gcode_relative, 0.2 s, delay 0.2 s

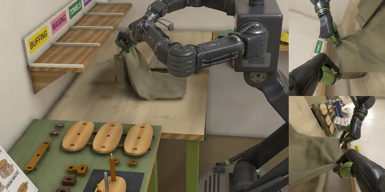R 569 -71 204, 62 3 -78, 16 97 17, 0, tips 15 43 125, 16 58 126, 7 45 63, -11 43 56, -22 42 51. L 576 85 219, 59 4 -80, -30 94 -17, 0, tips 14 -36 125, 17 -52 126, 6 -45 63, -10 -43 55, -22 -42 51. Base. Camera 172 1660 855, 17 -87 -46, -98 -17 -4

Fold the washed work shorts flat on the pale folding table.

T1 G91 G1 X-2.1 Y-0.4 Z9.7
T2 G91 G1 X-2.1 Y-0.8 Z9.4 A0.0 B0.0 C0.0 S0.3
